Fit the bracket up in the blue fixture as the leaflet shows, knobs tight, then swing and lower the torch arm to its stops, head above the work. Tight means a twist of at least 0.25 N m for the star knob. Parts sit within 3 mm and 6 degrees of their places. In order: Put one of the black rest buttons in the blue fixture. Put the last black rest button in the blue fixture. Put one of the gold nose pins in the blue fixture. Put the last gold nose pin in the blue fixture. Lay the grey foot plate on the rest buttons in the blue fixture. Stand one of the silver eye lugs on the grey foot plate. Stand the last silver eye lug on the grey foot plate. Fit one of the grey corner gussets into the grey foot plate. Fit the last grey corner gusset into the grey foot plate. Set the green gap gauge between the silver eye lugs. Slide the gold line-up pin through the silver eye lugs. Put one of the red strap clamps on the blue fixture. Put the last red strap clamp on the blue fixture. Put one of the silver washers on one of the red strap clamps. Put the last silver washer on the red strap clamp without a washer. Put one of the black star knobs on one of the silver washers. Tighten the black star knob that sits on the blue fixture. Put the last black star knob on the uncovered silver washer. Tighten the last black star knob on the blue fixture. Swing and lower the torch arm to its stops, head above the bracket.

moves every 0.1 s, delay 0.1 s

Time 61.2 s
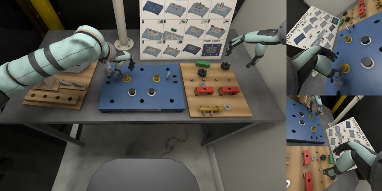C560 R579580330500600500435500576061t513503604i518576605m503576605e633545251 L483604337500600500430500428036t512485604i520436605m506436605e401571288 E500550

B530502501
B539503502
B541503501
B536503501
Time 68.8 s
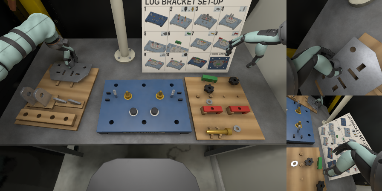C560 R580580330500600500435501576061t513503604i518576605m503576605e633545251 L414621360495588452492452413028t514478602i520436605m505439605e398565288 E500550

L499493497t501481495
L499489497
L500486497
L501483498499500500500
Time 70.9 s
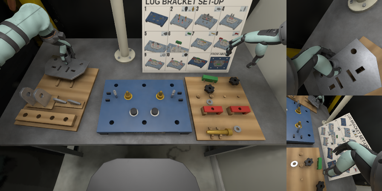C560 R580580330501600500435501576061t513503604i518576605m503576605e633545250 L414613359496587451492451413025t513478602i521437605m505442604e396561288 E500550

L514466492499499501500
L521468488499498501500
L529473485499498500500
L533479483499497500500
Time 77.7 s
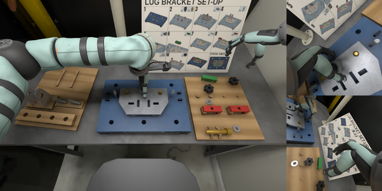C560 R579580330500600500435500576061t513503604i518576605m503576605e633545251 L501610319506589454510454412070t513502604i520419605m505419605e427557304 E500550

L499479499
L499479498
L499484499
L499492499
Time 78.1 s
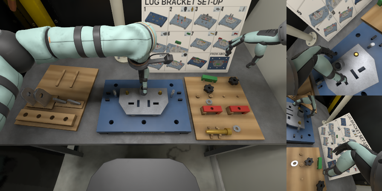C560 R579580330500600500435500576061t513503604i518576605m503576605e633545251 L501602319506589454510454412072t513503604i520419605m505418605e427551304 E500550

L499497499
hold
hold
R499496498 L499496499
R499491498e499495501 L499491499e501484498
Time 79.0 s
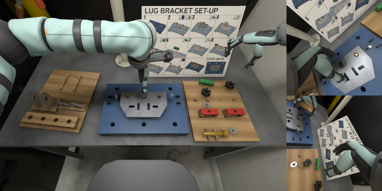C559 R579579333500600501435500576061t513503604i518576605m503576605e632547254 L501601322506589455510455411072t513503604i520419605m505418605e427545306 E500550

R499474499e497481502 L499474500e503468492
R499476499e497482501 L499476499e503471493
R499478499e497482501 L499478499e503474494
R499481500e497484501 L499481499e503477494
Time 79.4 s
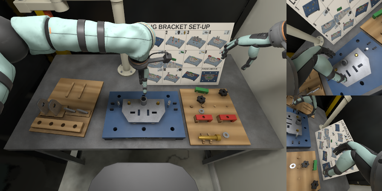C556 R579580339500600500435500576061t513503604i518576605m503576605e631549259 L501601328506589455510454412072t513503604i520419605m505418605e428541308 E500550

R499480500e497484501 L499481499e503477494
R499478499e497481501 L499478499e503475494
R499477498e497480501 L499477499e503475495
R499479499e498482501 L499480499e503477495
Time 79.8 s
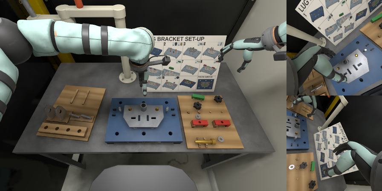C554 R579581343500600500435500576061t513503604i518576605m503576605e630551263 L501603332506589455510454412072t513503604i520419605m505418605e429540310 E500550

R499481499e497483502 L499481499e503478496
R499481499e498483501 L499481500e503479496
R499481499e498484502 L499482499e503480496
R498482500e498484502 L499482499e503480496
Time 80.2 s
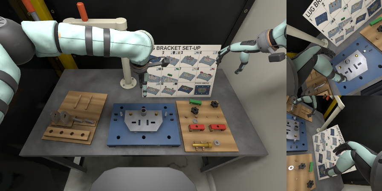C553 R579582346500600500435500576061t513503604i518576605m503576605e630551266 L501604335506589455510454412072t513503604i520419605m505418605e430539311 E500550

R498486499e498485501 L499486499e504482497
R499492499e498490501 L498493499e503488499
R499497499499500500500 Le503496500
hold
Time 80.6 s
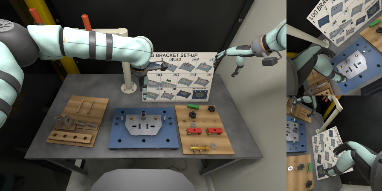C552 R579586349500600500435500576061t513503604i518576605m503576605e629552268 L501607337506589455510454412072t513503604i520419605m505418605e432539312 E500550

hold
hold
hold
R499497498 L487497497501506500500t500499500i500501500m500502500
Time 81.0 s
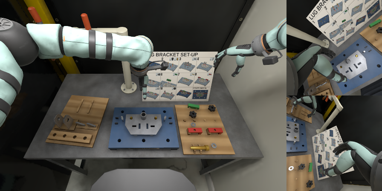C552 R579585348500600499435501576061t513503604i518576605m503576605e629552268 L501607337506589455510454412072t513503604i520419605m505418605e432538311 E500550

L473497497503513500500t500496500i500503500m500504500
L457498497505519499500t500495501m500503501
L445498497506524499500t500486501i500507501m500506501
L440498496507527499500t500496500i500504500m500504500
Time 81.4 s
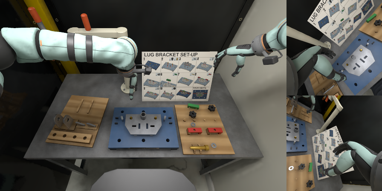C552 R579585349500600499435501576061t513503604i518576605m503576605e628552268 L487607337497592460489460409065t513499605i520421605m505421605e419539309 E500550

L439498495507528498500t500493500i500504500m500504499
L439498495507528497500t500503500i500500499m500501500
L439499495506528497500t500497500i500504500m500505500
L439499495506528497500i500505500
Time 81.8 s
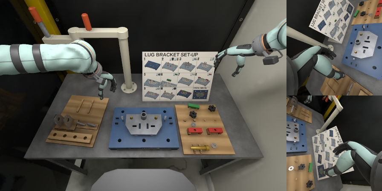C552 R580585349500600499435501576061t513503604i518576605m503576605e629552268 L460607335486596475450471418055t513494605i520426605m505425605e393543295 E500550

L438499496505528496500t500498499i500506500m500505500
L437500496505528495500t500498499i500505500m500505500
L438501496504528494500t500497500i500505500m500505500
L438505496503528494500t500495500i500505500m500505500
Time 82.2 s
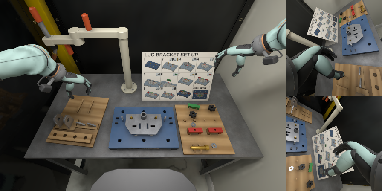C552 R580585349500600499435501576061t513503604i518576605m503576605e629552269 L432607334486598489419482445046t513491604i520432605m505432605e376544274 E500550

L439510497503528494500i500505500m500505500
L442516497503527494500t500496500i500505500m500505500
L445523497502526494500t500496500i500505500m500505500
L451534497501524495500t500496500i500504500m500504500
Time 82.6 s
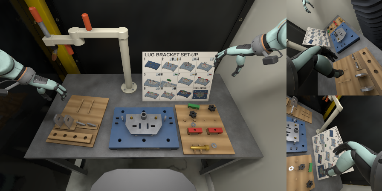C552 R580585349500600499435501576061t513503604i518576605m503576605e629552269 L406613333494600498402493482036t513486604i520438605m505438605e371547264 E500550

L459542498500520496500t500496500i500503500m500504500
L472546498500514497500t500496500m500502500
L484546498500509499500i500502500m500502500e514541514
L493536498t501488498i499506499m500506499e512536508
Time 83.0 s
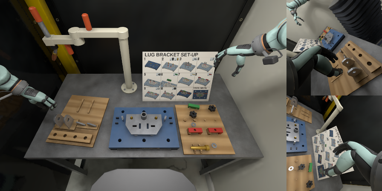C552 R580585349500600499435501576061t513503604i518576605m503576605e630552269 L390632332501600500400501507028t513482605i520441605m505442605e375561269 E500550

L499523498t500499500i500501500m500501500e509524505
L502512499500501501500t499500500i500499500m500499500e506513504
L502505499t499504501e504506503
L501502499
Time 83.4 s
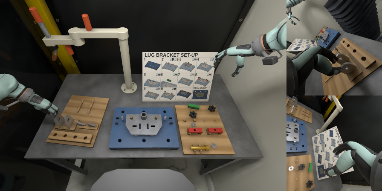C552 R580585349500600499435501576061t513503604i518576605m503576605e629552269 L389642332501600500401501510023t513478604i520443605m505443605e378572272 E500550

hold
L501499499
hold
hold
hold
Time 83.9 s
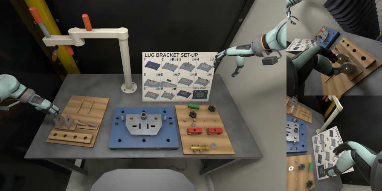C552 R580585349500600499435501576061t513503604i518576605m503576605e629552269 L389642332501600500401501510025t512480605i520442605m505442605e379573272 E500550

L501498499
L502498500
hold
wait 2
L500509498500501501500
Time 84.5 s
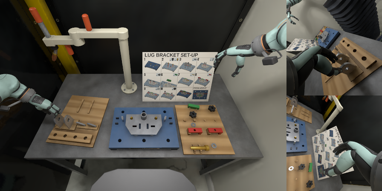C552 R580585349500600499435501576061t513503604i518576605m503576605e629552269 L389642333501600500401501510025t512480605i520442605m505442605e379573272 E500550

L500519497
L500519498500501501500
L501514499
L501507499
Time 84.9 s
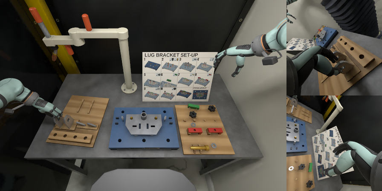C552 R580585349500600499435501576061t513503604i518576605m503576605e629552269 L389649332500600500401500511025t512480605i520442605m505442605e381577273 E500550

hold
hold
Lt500495500i500502500m500502500
Lt500493500i500504500m500505500
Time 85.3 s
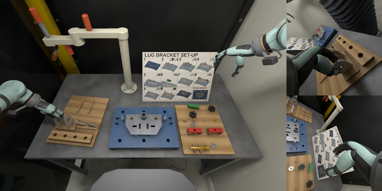C552 R580585349500600499435501576061t513503604i518576605m503576605e629552269 L389651332499600500401500512025t512480605i520442605m505442605e382578274 E500550

Li500504500
Lt500494500i500505500m500505500
Lt500495500i500505500m500505500
Lt500495500i500505500m500505500
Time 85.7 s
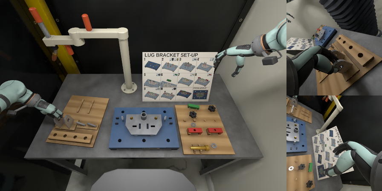C552 R580585349500600499435501576061t513503604i518576605m503576605e629552269 L389651332499600500401499511013t513473605i520447605m505447605e382578274 E500550

Lt500495500i500505500m500505500
Lt500494500i500505500m500505500
Lt500499500i500505500m500501500
L500499499t501495498i500502499m500502499
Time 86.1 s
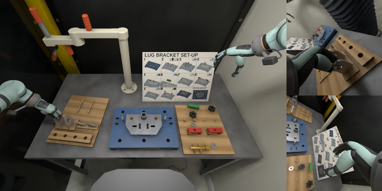C552 R580585349500600499435501576061t513503604i518576605m503576605e629552269 L389651332499600500401499511005t513469606i520452606m505452606e382578274 E500550

Lt501488495i499504498m500504497
Lt502481492i498506497m499507496
Li498507497
L500496499m499508497
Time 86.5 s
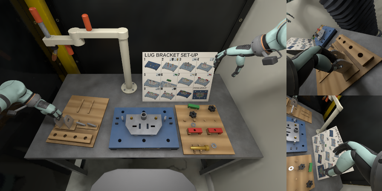C552 R580585349500600499435501576061t513503604i518576605m503576605e629552269 L389651332499600500401499511003t513468604i520452605m505452605e382578274 E500550

L500493499t502484494i499508497
L501489499
L501486499m500508496
L501488499
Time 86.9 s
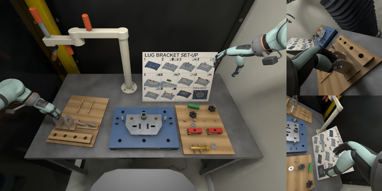C552 R580585349500600499435501576061t513503604i518576605m503576605e630552268 L389648332499600500401499511003t513468604i520452605m505452605e381577273 E500550

L500492498
L500495499
hold
hold
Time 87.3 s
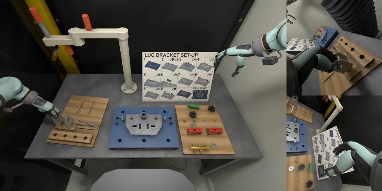C552 R580585349500600499435501576061t513503604i518576605m503576605e629552269 L389646332499600500401499511003t513468604i520452605m506452605e380575272 E500550

hold
L502485498
L504471498
L512458498
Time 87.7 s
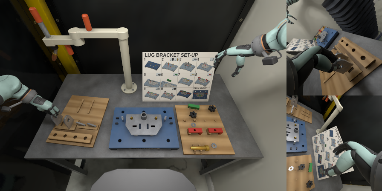C552 R580585349500600499435501576061t513503604i518576605m503576605e630552268 L390642332499600500401499511003t513468604i520452605m506452605e379574271 E500550

L523451497
L537454496500499499500e490472492
L548462495
L555473495499498499500
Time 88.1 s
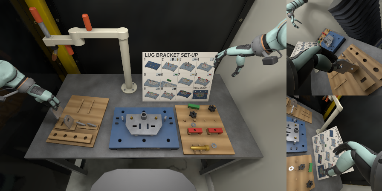C552 R580585349500600499435501576061t513503604i518576605m503576605e630552269 L402624331499600500401499510003t513468604i520452605m506452605e374562267 E500550

L560482495
L562489494500499499500
L562494494500498499500
L562496494
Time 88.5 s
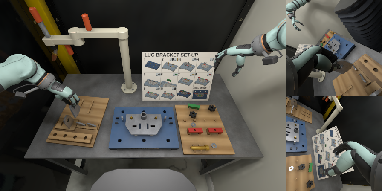C552 R580585349500600499435501576061t513503604i518576605m503576605e629552269 L428617329498600499400498508003t513468604i520452605m506452605e374560269 E500550

L562497493500499499500
L563497494500498499500
L563497494
L563497494501499499500
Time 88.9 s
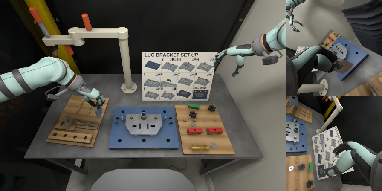C552 R580585349500600499435501576061t513503604i518576605m503576605e629552269 L455617327499600499400499506003t513468604i520452605m506452605e381564279 E500550

L563497494501498499500
L562498493e535507531
L562500493500498499500
L560507494
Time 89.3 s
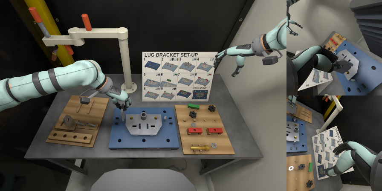C552 R580585349500600499435501576061t513503604i518576605m503576605e629552268 L482617325499600499400499503003t513468604i520452605m506452605e394569292 E500550

L556516494501499499500
L545527495501499499500
L531534496501499499500
L516529496
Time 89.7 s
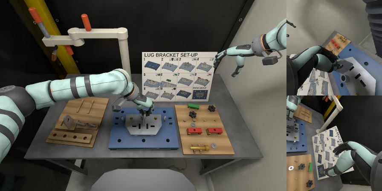C552 R579585349500600499435501576061t513503604i518576605m503576605e629552268 L504627323499600499400499502003t513468604i520452605m506452605e411576301 E500550

L505520497
L501511499
L500504499
L499501499
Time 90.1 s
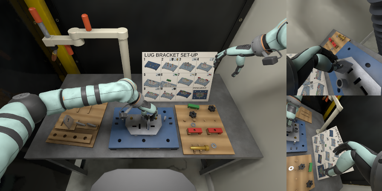C552 R579585349500600499435501576061t513503604i518576605m503576605e629552268 L507636323499600499400500501003t513468604i520452605m506452605e416583300 E500550

hold
hold
hold
hold
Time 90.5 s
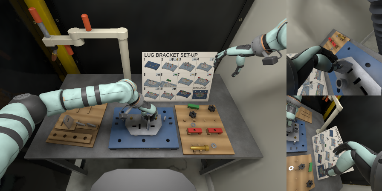C552 R579585349500600499435501576061t513503604i518576605m503576605e629552268 L507636323500600499400500501003t513468604i520452605m506452605e416583300 E500550

hold
hold
L498498499
hold
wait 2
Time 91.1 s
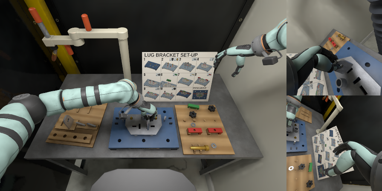C552 R579585349500600499435501576061t513503604i518576605m503576605e629552268 L507636323500600500400500501003t513468604i520452605m506452605e416583300 E500550

L498500500
L498502501
L498503501
L499503500
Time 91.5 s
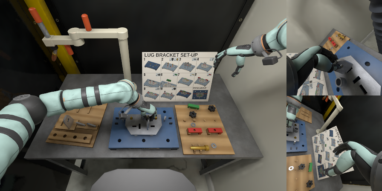C552 R579585349500600499435501576061t513503604i518576605m503576605e629552268 L506638324500600499400500501003t513468604i520452605m506452605e416583300 E500550

L499504499
L499506499
L499505499
L499502498
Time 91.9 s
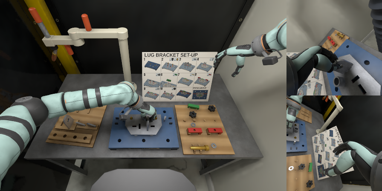C552 R579585349500600499435501576061t513503604i518576605m503576605e629552268 L506641324499600499400499501003t513468604i520452605m506452605e417585299 E500550

hold
hold
L500500499t501488496i498506498m499506497
Lt500496499i499502499m500502499
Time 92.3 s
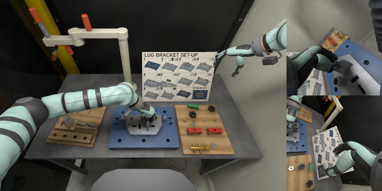C552 R579585349500600499435501576061t513503604i518576605m503576605e629552269 L506641324500600500400500501003t513468604i520452605m506452605e417586299 E500550

Lt500501500i500499500m500499500
Lt500501500i501498500
Lt500502500i501498500m500498500
Lt500502500i500497500m500497500
Lt500505500i500495500m500495500
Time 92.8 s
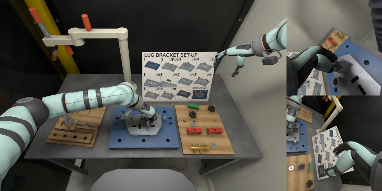C552 R579585349500600499435501576061t513503604i518576605m503576605e629552269 L506641324500600500400500501007t513470605i521450605m506451605e417586299 E500550

L499498499i500497500m500496500
Li500498500
hold
L499498499
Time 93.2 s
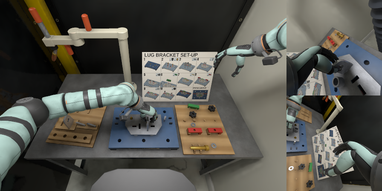C552 R579585349500600499435501576061t513503604i518576605m503576605e629552269 L506641324500600500400500501016t513475605i520446605m506446605e417586299 E500550

L499496499
L499492499
L499488499
L496484499
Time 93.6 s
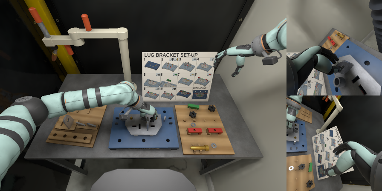C552 R579585349500600499435501576061t513503604i518576605m503576605e629552268 L506639324500600499400500501016t513475605i520446605m506446605e417585299 E500550

L485477500
L471473501t500501500i500499500m500499500
L454482502500501500500
L440493504500502500500t500502500
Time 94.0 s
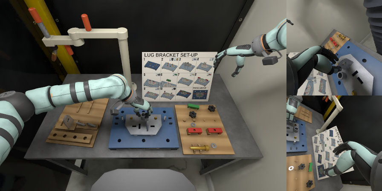C552 R579585349500600499435501576061t513503604i518576605m503576605e629552268 L497630324500600500400500501017t513475605i520446605m506446605e410579299 E500550

L434498504
L433499504499502500500i500499500m500499500
L434500504
L434500503t500501500i500498500m500499500
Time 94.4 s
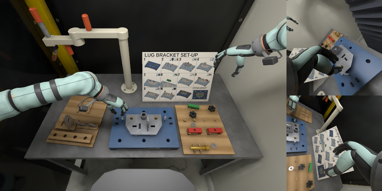C552 R580585349500600499435501576061t513503604i518576605m503576605e629552269 L470629326500600500400500504019t513477605i520445605m506445605e392574288 E500550

L434500504500502501500
L434500504t500502500m500499500
L434500504500502500500
L434500504i500499500m500498500
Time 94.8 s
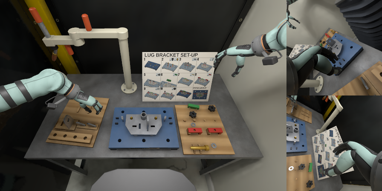C552 R580585349500600499435501576061t513503604i518576605m503576605e629552269 L441630328500600500400500506021t512478605i520443605m506444605e379569275 E500550

L434500504499501501500
L436503503499502501500t500501500
L442512503
L452522502500501501500
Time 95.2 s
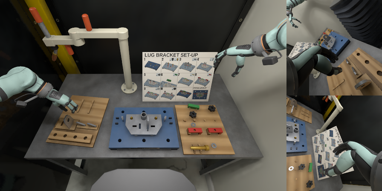C552 R580585349500600499435501576061t513503604i518576605m503576605e629552269 L413631330501600499400501509024t512479605i520443605m506442605e375566268 E500550

L470524501
L488520500
L496513499
L500506499
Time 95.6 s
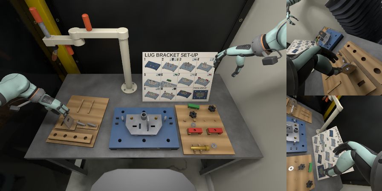C552 R580585349500600499435501576061t513503604i518576605m503576605e630552269 L402641331500600499400500510024t512479605i520442605m506442605e377571269 E500550

hold
hold
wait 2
L500499499
L501499499
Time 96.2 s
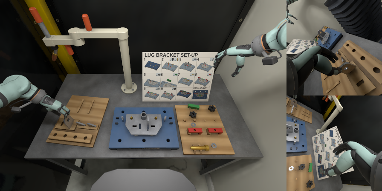C552 R580585349500600499435501576061t513503604i518576605m503576605e629552269 L402642331500600499400500509024t512479605i520442605m506442605e377572269 E500550

hold
hold
hold
L501509499501501500500
L501519499501502499500
